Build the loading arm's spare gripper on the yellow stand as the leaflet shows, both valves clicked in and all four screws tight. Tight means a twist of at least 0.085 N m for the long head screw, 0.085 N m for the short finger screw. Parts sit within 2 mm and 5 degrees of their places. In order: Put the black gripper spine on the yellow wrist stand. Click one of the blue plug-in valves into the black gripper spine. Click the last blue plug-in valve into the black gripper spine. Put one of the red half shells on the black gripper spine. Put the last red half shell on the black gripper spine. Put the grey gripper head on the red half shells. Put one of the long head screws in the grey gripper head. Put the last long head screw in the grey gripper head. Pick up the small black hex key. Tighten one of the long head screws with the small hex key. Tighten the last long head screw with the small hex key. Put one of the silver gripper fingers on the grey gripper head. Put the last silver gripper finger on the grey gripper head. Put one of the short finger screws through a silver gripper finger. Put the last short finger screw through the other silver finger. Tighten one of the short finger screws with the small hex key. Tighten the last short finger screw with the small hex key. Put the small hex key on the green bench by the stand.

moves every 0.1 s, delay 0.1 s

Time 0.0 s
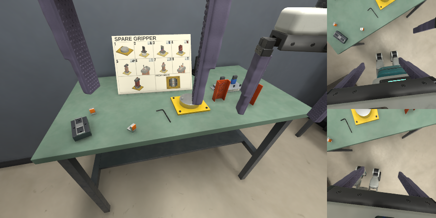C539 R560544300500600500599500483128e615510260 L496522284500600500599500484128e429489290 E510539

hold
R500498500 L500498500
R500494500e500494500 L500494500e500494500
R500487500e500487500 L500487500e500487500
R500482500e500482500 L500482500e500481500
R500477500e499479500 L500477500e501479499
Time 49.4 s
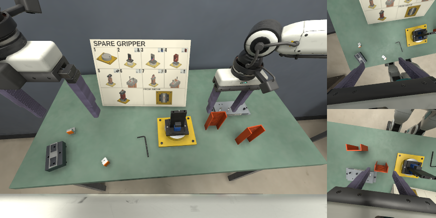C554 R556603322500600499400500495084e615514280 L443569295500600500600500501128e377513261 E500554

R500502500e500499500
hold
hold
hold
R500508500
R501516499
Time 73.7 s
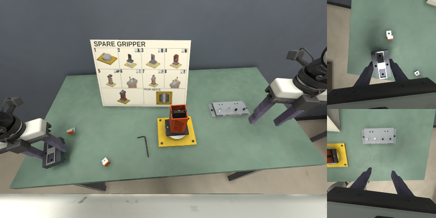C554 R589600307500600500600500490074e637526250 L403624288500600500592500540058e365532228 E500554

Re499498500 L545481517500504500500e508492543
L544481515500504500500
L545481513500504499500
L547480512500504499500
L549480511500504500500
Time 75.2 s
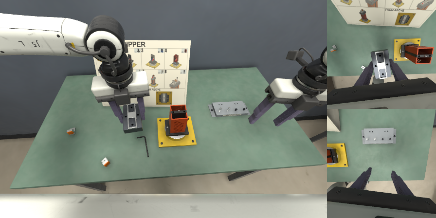C554 R589600307500600500600500490074e636525249 L479595308499600499598501518058e407518292 E500554

L550484512501504499500e547490514
L552488511500504499500e550494512
L552493509500504499500
L544499507501504500500
L533504505501503500500
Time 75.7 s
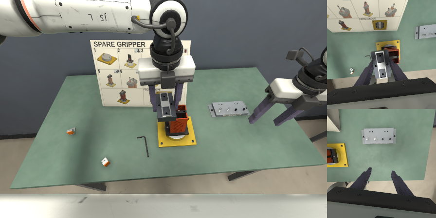C554 R589600307500600500600500490074e636525249 L507588314500600499599500511058e433515299 E500554

L518509504
L505512503
L500508502
hold
hold
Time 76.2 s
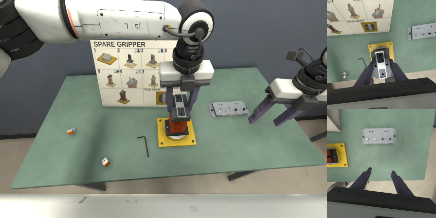C554 R589600307500600500600500490074e636526249 L516593316500600499600500508058e443518300 E500554

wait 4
L500500499
L500502499500500499500
L500503500
L501503500
L502504500
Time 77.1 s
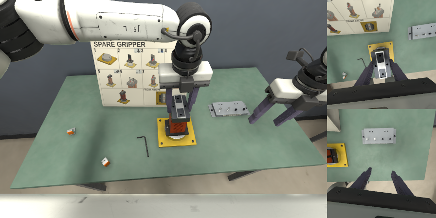C554 R589600307500600500600500490074e636526249 L516594316501600499600499508058e442519301 E500554

L501505500
L500505500
L500503500
L500502500
hold
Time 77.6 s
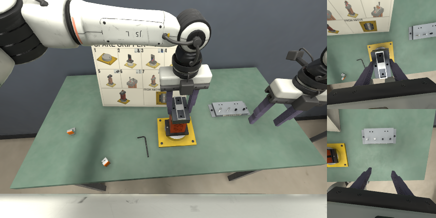C554 R589600307500600500600500490074e636526250 L516596316501600500600499508058e443520301 E500554

L500499500
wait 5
L500500500500500500516
hold
hold
hold
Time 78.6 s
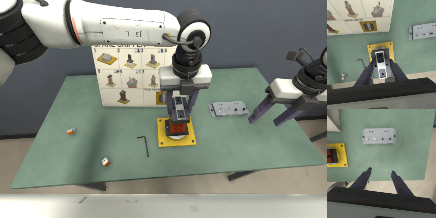C554 R589600307500600500600500490074e636526250 L516596316501600500600499508058e443520301 E500554

hold
hold
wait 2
R495504508500499500494 L500487500
R489509518500497500483 L497475501
R483514527500496500500 L484474504
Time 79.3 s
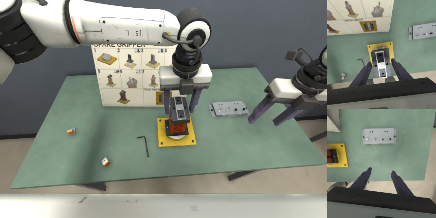C554 R589601309500600500600500491074e636525251 L516594316501600499600499508074e442519301 E500554

R479516534500495500471 L468481505500499500500
R478518538500494500500 L455488508500498500500
R478518538501494500479 L448495509499497500500
R478518538501494500500 L446501510499497500500
R479518537501494500493e472504533 L446505509500497501500
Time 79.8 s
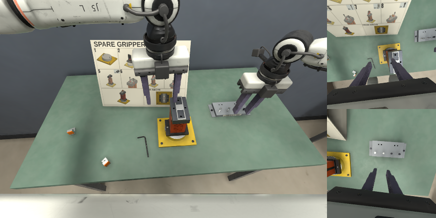C554 R578610326500600499600500501034e625526271 L498585319501600500599499511074e425515298 E500554

R481518531501495500500 L447508508500497501500
R485518523501497500500 L447509508
R491516513 L446509508500498501500e462504480
R496513505 L445508507500497501500e463503477
R499508501501499500500 L446506506500497501500e467505477
